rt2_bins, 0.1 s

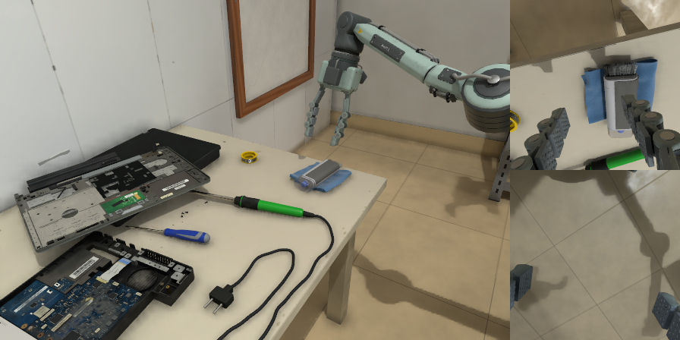R 548 90 189, 0 0 -100, 0 100 0, 116. L 604 633 93, -14 30 -94, -74 -66 -10, 58. Camera -154 906 465, 85 -12 -50, -17 -98 -5

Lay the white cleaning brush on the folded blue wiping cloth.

0 128 128 128 128 128 128 0 125 125 138 128 128 128 128
